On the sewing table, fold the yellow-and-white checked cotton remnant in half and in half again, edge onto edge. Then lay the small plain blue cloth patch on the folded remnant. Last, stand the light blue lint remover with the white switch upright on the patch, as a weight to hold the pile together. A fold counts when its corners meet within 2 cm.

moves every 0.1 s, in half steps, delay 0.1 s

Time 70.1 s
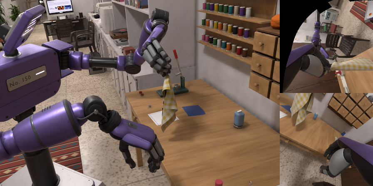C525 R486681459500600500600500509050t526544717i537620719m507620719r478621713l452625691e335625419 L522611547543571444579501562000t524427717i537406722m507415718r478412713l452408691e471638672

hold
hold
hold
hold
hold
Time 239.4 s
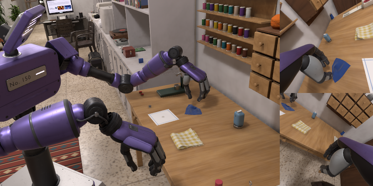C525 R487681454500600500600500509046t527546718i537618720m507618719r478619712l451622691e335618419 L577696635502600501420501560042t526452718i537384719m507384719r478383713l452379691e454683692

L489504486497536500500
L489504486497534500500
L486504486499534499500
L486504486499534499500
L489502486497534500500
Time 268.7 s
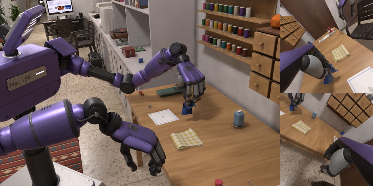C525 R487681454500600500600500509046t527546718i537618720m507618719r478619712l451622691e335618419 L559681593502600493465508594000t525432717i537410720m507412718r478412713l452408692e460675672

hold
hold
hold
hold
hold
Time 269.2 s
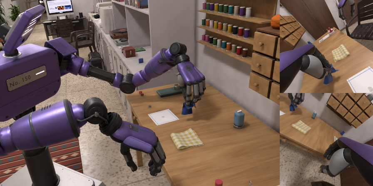C525 R487681454500600500600500509046t527546718i537618720m507618719r478619712l452622691e335618419 L559681593502600493465508594000t525432717i537410720m507412718r478412713l452408692e460675672

hold
hold
hold
hold
hold
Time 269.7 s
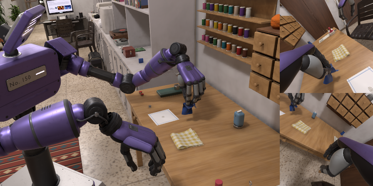C525 R487681454500600500600500509046t527546718i537618720m507618719r478619712l452622691e335618419 L559681593502600493465508594000t525432717i537410720m507412718r478412713l452408692e460675672

hold
hold
hold
hold
hold
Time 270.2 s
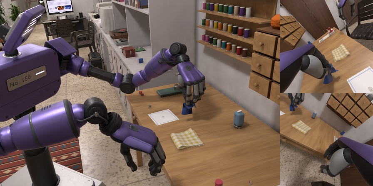C525 R487681454500600500600500509046t527546718i537618720m507618719r478619712l451622691e335618419 L559681593502600493465508594000t525432717i537410720m507412718r478412713l452408692e460675672

hold
hold
hold
hold
hold
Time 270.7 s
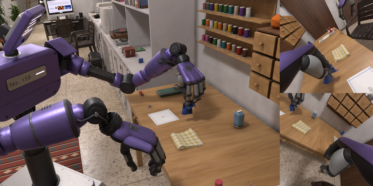C525 R487681454500600500600500509046t527546718i537618720m507618719r478619712l452622691e335618419 L559681593502600493465508594000t525432717i537410720m507412718r478412713l452408692e460675672

hold
hold
hold
hold
hold
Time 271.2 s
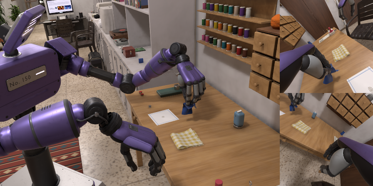C525 R487681454500600500600500509046t527546718i537618720m507618719r478619712l451622691e335618419 L559681593502600493465508594000t525432717i537410720m507412718r478412713l452408692e460675672

hold
hold
hold
hold
hold
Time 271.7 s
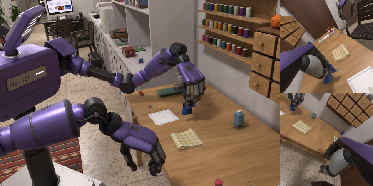C525 R487681454500600500600500509046t527546718i537618720m507618719r478619712l452622691e335618419 L559681593502600493465508594000t525432717i537410720m507412718r478412713l452408692e460675672

hold
hold
hold
hold
hold
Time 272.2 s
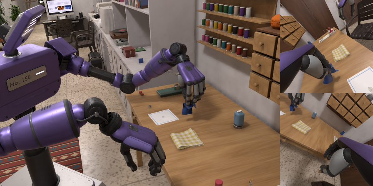C525 R487681454500600500600500509046t527546718i537618720m507618719r478619712l452622691e335618419 L559681593502600493465508594000t525432717i537410720m507412718r478412713l452408692e460675672

hold
hold
hold
hold
hold
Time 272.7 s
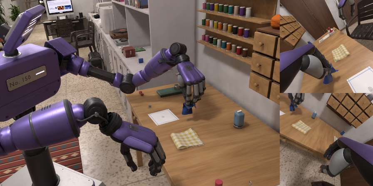C525 R487681454500600500600500509046t527546718i537618720m507618719r478619712l451622691e335618419 L559681593502600493465508594000t525432717i537410720m507412718r478412713l452408692e460675672

hold
hold
hold
hold
hold
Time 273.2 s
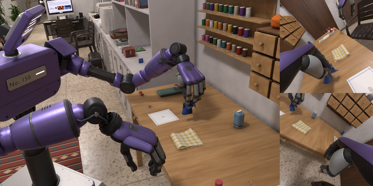C525 R487681454500600500600500509046t527546718i537618720m507618719r478619712l451622691e335618419 L559681593502600493465508594000t525432717i537410720m507412718r478412713l452408692e460675672

hold
hold
hold
L486498480503502500500
L471498459506506500500
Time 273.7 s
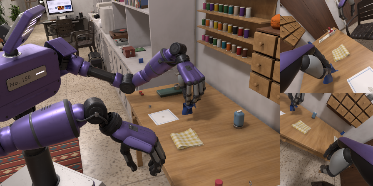C525 R487681454500600500600500509046t527546718i537618720m507618719r478619712l452622691e335618419 L559681593502600493465508594000t525432717i537410720m507412718r478412713l452408692e460675672

L456498434508510500500
L449498424510512502500
L445498420511512503500
L446498421508510503500
L452500430506510503500
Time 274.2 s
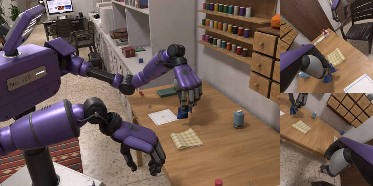C525 R487681454500600500600500509046t527546718i537618720m507618719r478619712l451622691e335618419 L549681577500600500473500596000t525432717i537410720m507412719r478412713l452408692e460673662

L460500441506510503500
L470498457504506501500
L475498469501504501500t504474491
L488498484
L496498496
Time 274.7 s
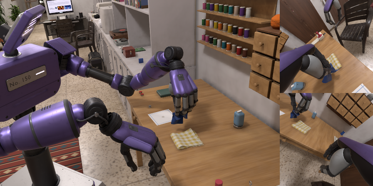C525 R487681454500600500600500509046t527546718i537618720m507618719r478619712l451622691e335618419 L539681563499600507480493598000t525432717i537410720m507412719r478412713l452408692e460671652

hold
hold
hold
hold
hold
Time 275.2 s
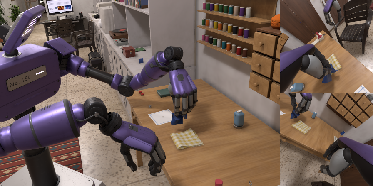C525 R487681454500600500600500509046t527546718i537618720m507618719r478619712l451622691e335618419 L539681562499600506480494598000t525431717i537409721m507412719r478412713l452408692e460671652

hold
hold
hold
hold
hold
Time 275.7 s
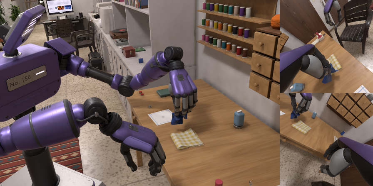C525 R487681454500600500600500509046t527546718i537618720m507618719r478619712l452622691e335618419 L539681562499600506480494598000t525431717i537409721m507412719r478412713l452408692e460671652

hold
hold
hold
hold
hold
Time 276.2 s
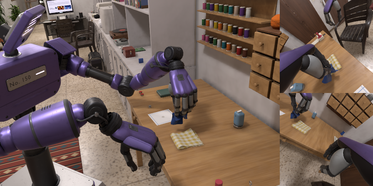C525 R487681454500600500600500509046t527546718i537618720m507618719r478619712l451622691e335618419 L539681562499600506480494598000t525431717i537409721m507412719r478412713l452408692e460671652

hold
hold
hold
hold
hold
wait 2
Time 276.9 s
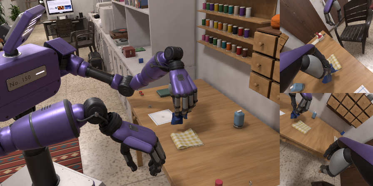C525 R487681454500600500600500509046t527546718i537618720m507618719r478619712l451622691e335618419 L539681562499600506480494598000t525431717i537409721m507412719r478412713l452408692e460671652

hold
hold
hold
hold
hold
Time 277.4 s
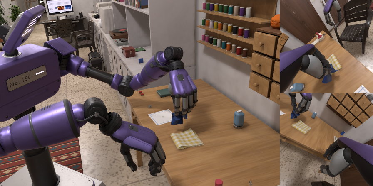C525 R487681454500600500600500509046t527546718i537618720m507618719r478619712l451622691e335618419 L539681562499600506480494598000t525431717i537409721m507412719r478412713l452408692e460671652

hold
hold
hold
hold
hold
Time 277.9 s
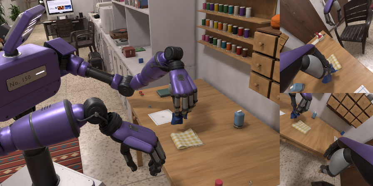C525 R487681454500600500600500509046t527546718i537618720m507618719r478619712l452622691e335618419 L539681562499600506480494598000t525431717i537409721m507412719r478412713l452408692e460671652

hold
hold
hold
hold
hold
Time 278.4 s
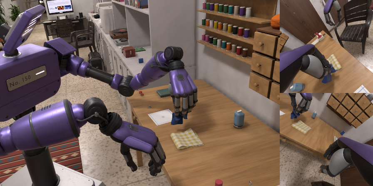C525 R487681454500600500600500509046t527546718i537618720m507618719r478619712l451622691e335618419 L539681562499600506480494598000t525431717i537409721m507412719r478412713l452408692e460671652

hold
hold
hold
hold
hold
hold
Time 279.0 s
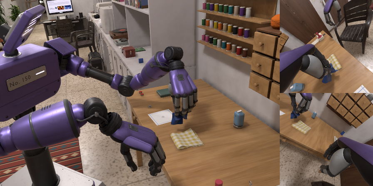C525 R487681454500600500600500509046t527546718i537618720m507618719r478619712l452622691e335618419 L539681562499600506480494598000t525431717i537409721m507412719r478412713l452408692e460671652

hold
hold
hold
hold
hold
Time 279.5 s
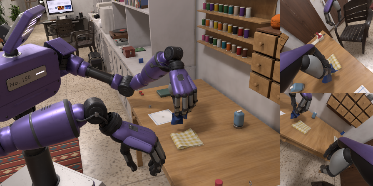C525 R487681454500600500600500509046t527546718i537618720m507618719r478619712l452622691e335618419 L539681562499600506480494598000t525431717i537409721m507412719r478412713l452408692e460671652

hold
hold
hold
hold
hold
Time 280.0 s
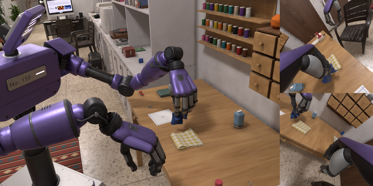C525 R487681454500600500600500509046t527546718i537618720m507618719r478619712l451622691e335618419 L539681562499600506480494598000t525431717i537409721m507412719r478412713l452408692e460671652

hold
hold
hold
hold
hold
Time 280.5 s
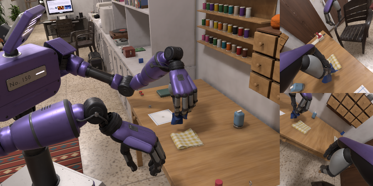C525 R487681454500600500600500509046t527546718i537618720m507618719r478619712l451622691e335618419 L539681562499600506480494598000t525431717i537409721m507412719r478412713l452408692e460671652

hold
hold
hold
hold
hold
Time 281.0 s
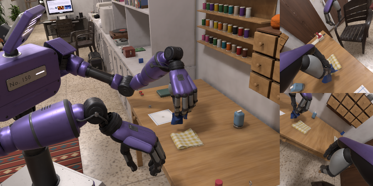C525 R487681454500600500600500509046t527546718i537618720m507618719r478619712l451622691e335618419 L539681562499600506480494598000t525431717i537409721m507412719r478412713l452408692e460671652

hold
hold
hold
hold
hold
hold
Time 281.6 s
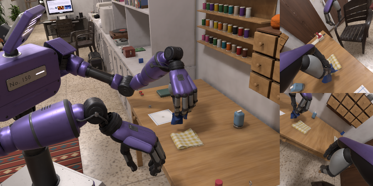C525 R487681454500600500600500509046t527546718i537618720m507618719r478619712l451622691e335618419 L539681562499600506480494598000t524431717i537409721m507412719r478412713l452408692e460671652

hold
hold
hold
hold
hold
